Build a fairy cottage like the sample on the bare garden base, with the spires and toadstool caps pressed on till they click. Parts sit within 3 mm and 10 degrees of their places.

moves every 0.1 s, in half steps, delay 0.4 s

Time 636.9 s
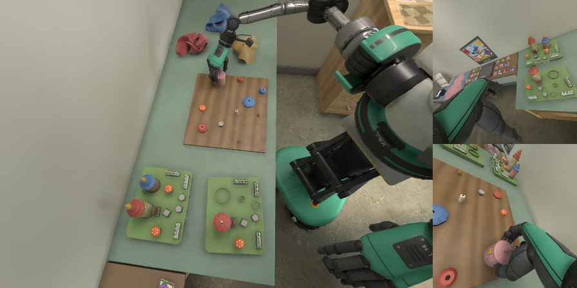C567 R497685413500600500436500423049t515514624i524577626m506577626r490540566l478539559e592621435 L562611241500600500592500540096t515512623i521394624m504394625r487393622l472396602e625613195

R499492498t501520497i499494498m500491498r500500497
R498482496i499492499r500500497l501500497
R500468485500502500500t501518498i499491499m500490498r500500497
R500458470r500500497l500500498
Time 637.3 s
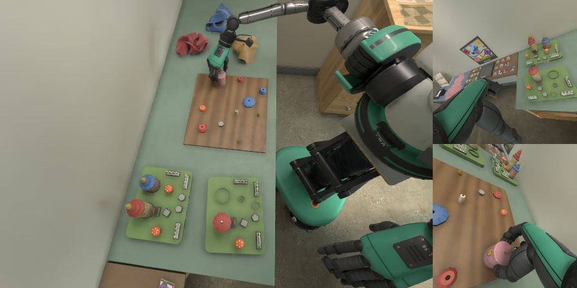C567 R497685413500600500436500423047t515514624i524575625m506575625r490540566l479539559e592621435 L562611241500600500592500540096t515512623i521394624m504394625r487393622l472396602e625613195

R499456444500504500500t501518497r500500497l500500498
R500460419500506500500r500500497l500501498
R502468399500508500500
R502474390500508500500r500501497l500501498e486498497
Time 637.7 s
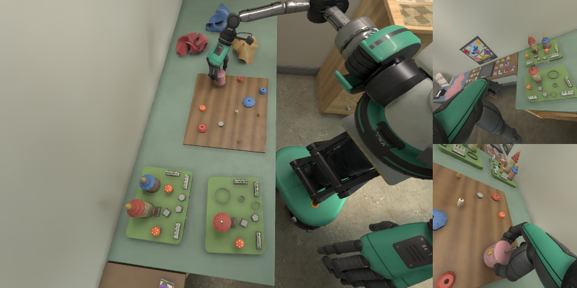C567 R497680410500600500435500424046t515515624i524575626m506575625r490540562l479539556e593621435 L562611241500600500592500540096t515512623i521394624m504394625r487393622l472396602e625613195

R502480390500508500500e476498495
R502482390500508500500e467494490
R503486387498508501500r499501499l500501498e461490486
R502490385498510501500e451492482
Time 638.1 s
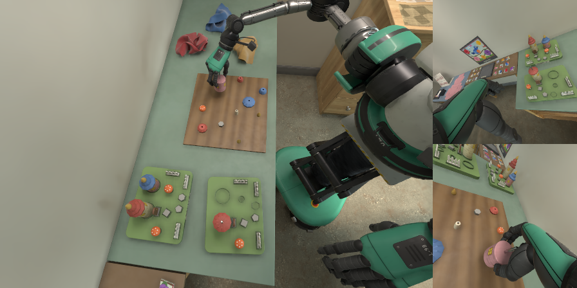C567 R497673391500600501431501428045t515515624i524575626m506575626r490541558l479540553e591620435 L562611241500600500592500540096t515512623i521394624m504394625r487393622l472396602e624613195

R502492385500510500500
R501494386500508500500r500501499
R501494388500508500500
R501494388498510501500
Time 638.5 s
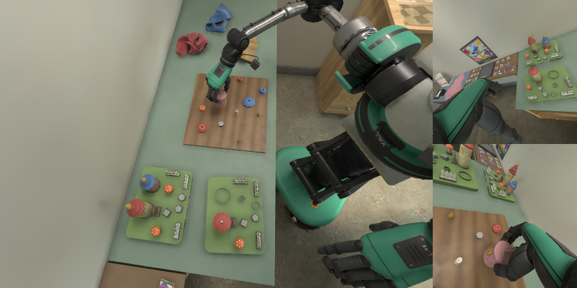C567 R498670367500600500427500432045t515515624i524575626m506575626r490542557l478541551e583618432 L562611241500600500592500540096t515512623i521394624m504394625r487393622l472396602e625613195

R503498387498510501500e428486451
R501500388500508500500e427484442
R499500389500508500500e427482434
R501502388500510500500e431486427
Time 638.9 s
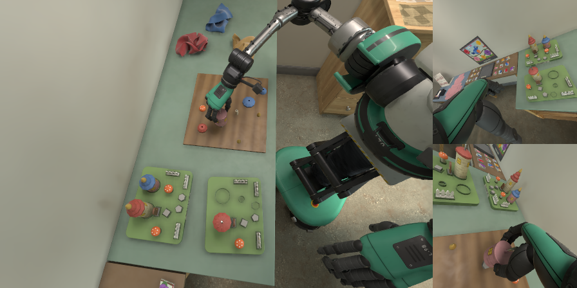C567 R498669344500600501422501437045t515515624i524575626m506575626r490542556l478542551e569616425 L562611241500600500592500540096t515512623i521394624m504394625r487393622l472396602e624613195

R503502387498510501500e433490418
R503504387498508501500e440490413
R502506390500508500500
R501504388500510500500
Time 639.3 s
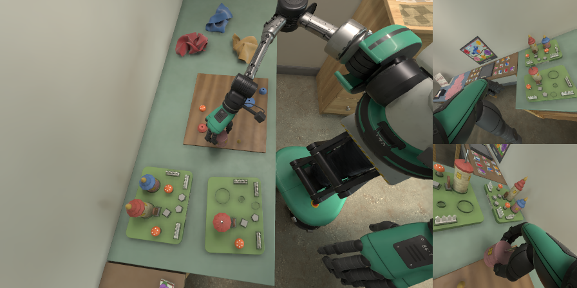C567 R498670320501600501419501442045t515515624i524575626m506575626r490542556l478542551e554613411 L562611241500600500592500540096t515512623i521394624m504394625r487393622l472396602e625612195

R503514392500510500500
R502516394499508503500
R502518410499506503500e479506411
R503520427500506500500e487504425
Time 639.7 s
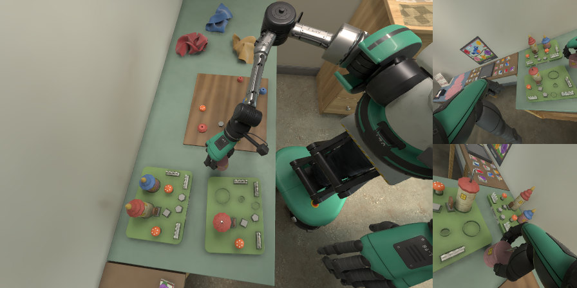C567 R498671297501600501415501447045t515515624i524575626m506575626r490542556l478542551e542612391 L562611241500600500592500540096t515512623i521394624m504394625r487393622l472396602e625612195

R500518454
R501516478
R499508494
R500502500
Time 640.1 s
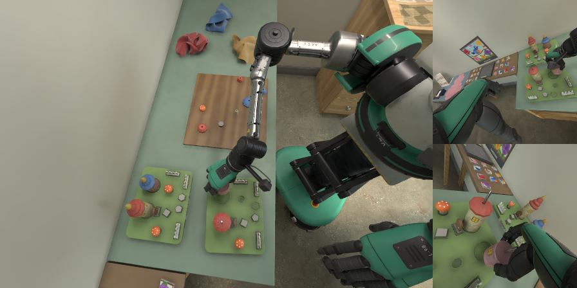C567 R499675277501600501412501452045t515515624i524575626m506575626r490542556l478542551e537613372 L562611241500600500592500540096t515512623i521394624m504394625r487393622l472396602e625613195

hold
hold
R502504499502502504500
R503510501502502505500
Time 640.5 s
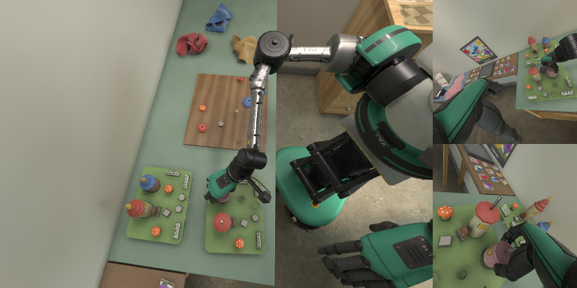C567 R499677274501600501412501452045t515515624i524575626m506575626r490542556l478542551e537614369 L562611241500600500592500540096t515512623i521394624m504394625r487393622l472396602e625613195

R503514501502502505500
R501514502
R500512500
R500512500
R500512500
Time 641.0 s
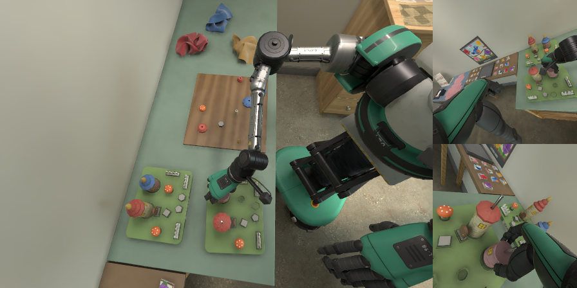C567 R499679274499600502412500453045t515515624i524575626m506575626r490542556l478542551e537615368 L562611241500600500592500540096t515512623i521394624m504394625r487393622l472396602e625613195

R500512500
R500506500
hold
hold
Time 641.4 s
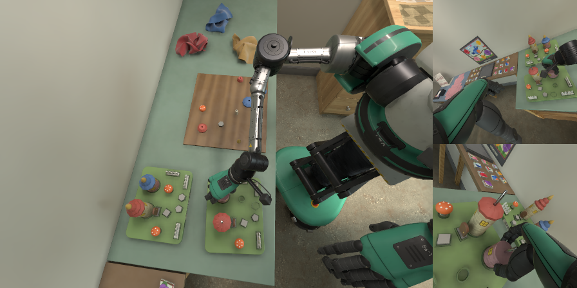C567 R499681274498600502411499454045t515515624i524575626m506575626r490542556l478542551e537616368 L562611241500600500592500540096t515512623i521394624m504394625r487393622l472396602e625613195

R500502500t501514498i500494499m500492497
Rt500505500i500498500m500497500
Rt500499500i500501500m500501500
Rt500499500i500502500m500501500
Rt500499500i500502500m500502500
Rt500498500i500502500m500502500
Rt500495500i499507500m500507500r500499501l500499501
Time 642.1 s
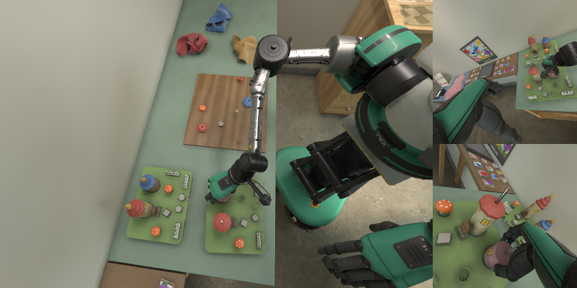C567 R499682274498600502411499454048t515513624i524575626m506575626r490542556l478542551e537617368 L562611241500600500592500540096t515512623i521394624m504394625r487393622l472396602e625613195

Rm500507500r500497503
Rt500499500i500505500r500498506l500499504
hold
R501498502r500500503l501499506
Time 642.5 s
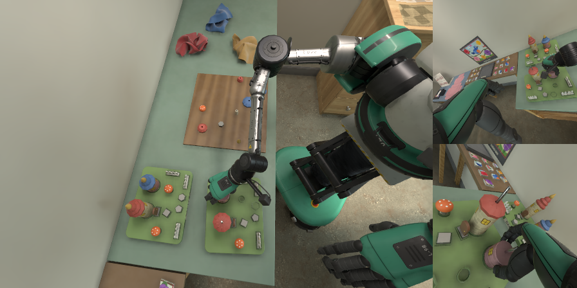C567 R499683274498600502411499454054t515510624i524579626m506579626r490542556l478541551e537617368 L562611241500600500592500540096t515512623i521394624m504394625r487393622l472396602e625613195

R501488502r500500502l501500503
R500476500r500500502l500500503
R501462502r500500502l500500502
R500452511t500498500i500502500m500502500r500500502e501472513
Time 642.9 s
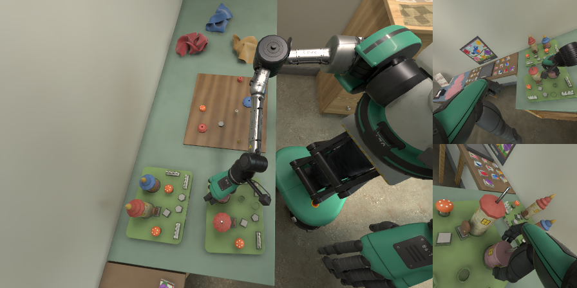C567 R499683274498600502411499454060t515509624i524584626m506584626r490540562l478540556e537617368 L562611241500600500592500540096t515512623i521394624m504394625r487393622l472396602e625613195

R496450535500496500500r500500502
R492458562500492500500l501499501
R495468587500490500500
R497478604500488500500
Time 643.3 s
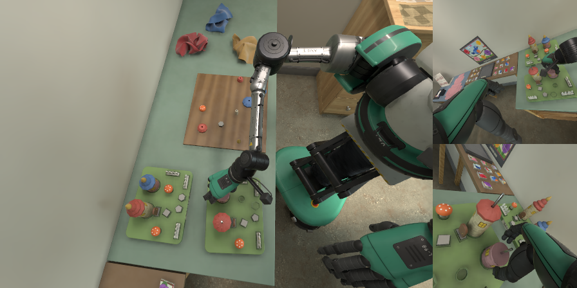C567 R499676275498600502411499454061t515509624i524584626m506584626r490540564l478540559e537613369 L562611241500600500592500540096t515512623i521394624m504394625r487393622l472396602e625613195

R502488610499488498500e538498606
R507494611499486498500e547498604
R514498607501486497500
R519502609501488497500
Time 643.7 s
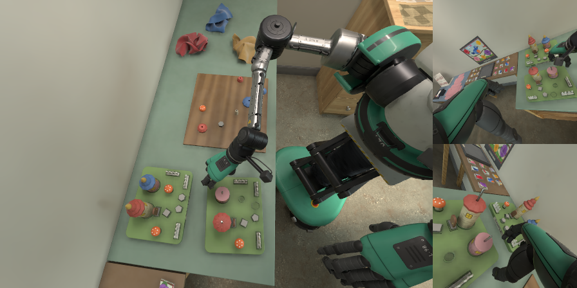C567 R498669292497600502415498448064t515508624i524586626m506586626r490540566l479539560e540611387 L562611241500600500592500540096t515512623i521394624m504394625r487393622l472396602e625613195

R521506609499488498500
R520506607500486500500
R526510604500486500500
R532512604499488498500
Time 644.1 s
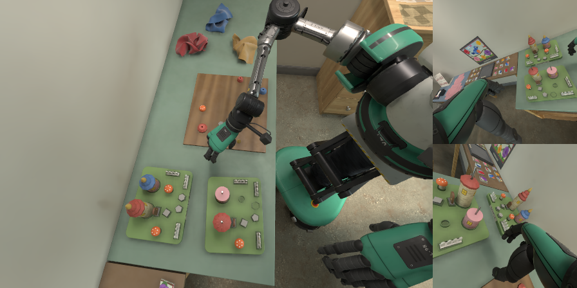C567 R500668315498600501420499440064t515508624i524586626m506586626r490540566l479539560e552612408 L562611241500600500592500540096t515512623i521394624m504394625r487393622l472396602e625612195

R537514604499488498500
R539514603501486497500e601520552
R543518599501486497500e604522542
R544520596499488498500e602522534
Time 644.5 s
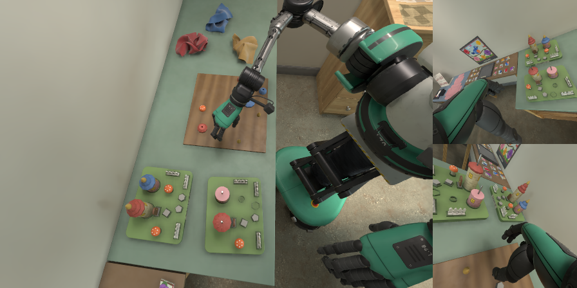C567 R505670337498600500426498433064t515508624i524586626m506586626r490540566l479539560e569615425 L562611241500600500592500540096t515512623i521394624m504394625r487393622l472396602e625612195

R548522595499488498500e603516525
R553526592501488497500e599514516
R556530587501488497500e595516509
R553534582499488498500
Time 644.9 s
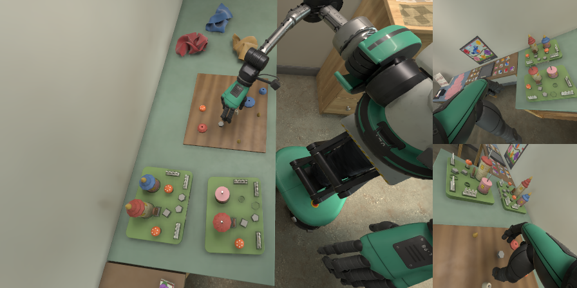C567 R514674357498600499433498426064t515508624i524586626m506586626r490540566l479539560e591620435 L562611241500600500592500540096t515512623i521394624m504394625r487393622l472396602e625613195

R547536567500490500500
R537536549502492499500
R524530529
R511524515
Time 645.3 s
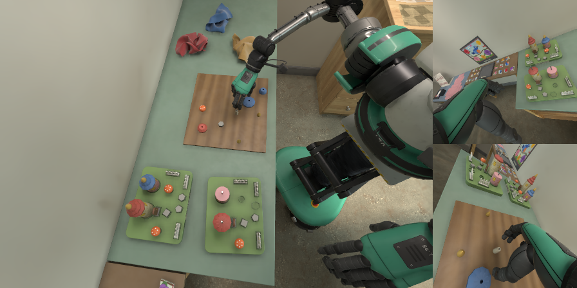C567 R525680376498600499439498421064t515508624i524586626m506586626r490540566l479539560e612623437 L562611241500600500592500540096t515512623i521394624m504394625r487393622l472396602e624613195

hold
hold
hold
R502508499
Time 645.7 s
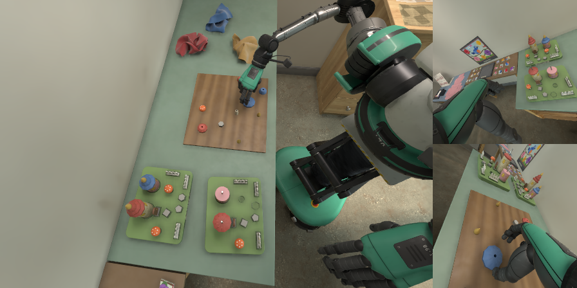C567 R531686383498600499442498419064t515508624i524586626m506586626r490540566l479539560e619623437 L562611241500600500592500540096t515512623i521394624m504394625r487393622l472396602e624613195

R502518499
R500530500
R500534500500498500500
R500532500e494510501
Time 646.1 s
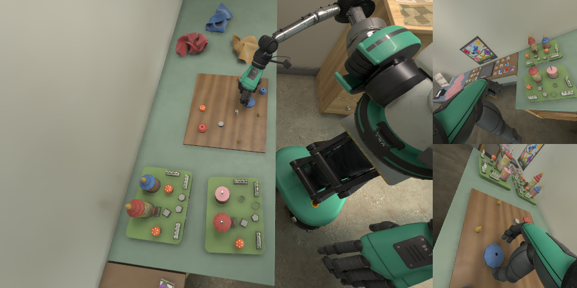C567 R531687383499600499442499419064t515508624i524586626m506586626r490540566l479539560e619623437 L562611241500600500592500540096t515512623i521394624m504394625r487393622l472396602e624613195

R500522500t500503500i500499500m500497500e496510500
R500512500t500505500i500496500m500495500e496502500
R500508500t500505500m500495500
Rt500505500i500496500m500495500
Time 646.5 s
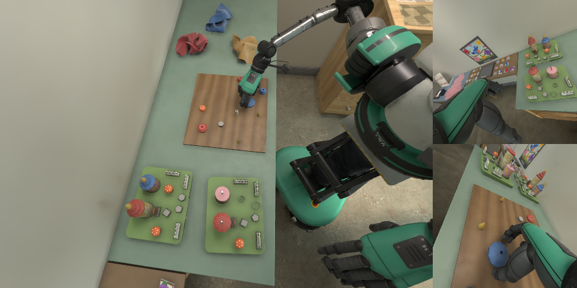C567 R531694383499600499443499418064t515508624i524586626m506586626r490540566l479539560e617624437 L562611241500600500592500540096t515512623i521394624m504394625r487393622l472396602e625613195

Ri500496500m500495500
Ri500495500m500495500
Rt500501500i500499500m500500499
Rt500505500i500499499m500498499l500500499
